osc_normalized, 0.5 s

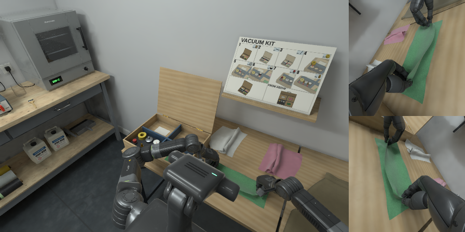R 531 -126 32, 0 0 -100, 70 71 0, 0, tips 15 39 125, 22 52 126, 4 51 126, -12 47 121, -28 49 110. L 535 138 30, -1 0 -100, -71 70 1, 0, tips 17 -43 124, 21 -57 125, 5 -50 127, -13 -47 122, -27 -49 109. Base. Camera -95 -133 903, 62 50 -60, 59 -81 -6

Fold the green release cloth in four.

[-0.049, 0.001, -0.061, 0.000, 0.000, 0.000, 1.00, 0.000, 0.000, 0.000, 0.000, 0.000, 0.000, 0.000, 0.000, 0.000, 0.000, 0.000, 0.000, 0.000, 0.000, 0.000, -0.044, -0.005, -0.051, 0.000, 0.000, 0.000, 1.00, 0.000, 0.000, 0.000, 0.000, 0.000, 0.000, 0.000, 0.000, 0.000, 0.000, 0.000, 0.000, 0.000, 0.000, 0.000, 0.000, 0.000, 0.000]
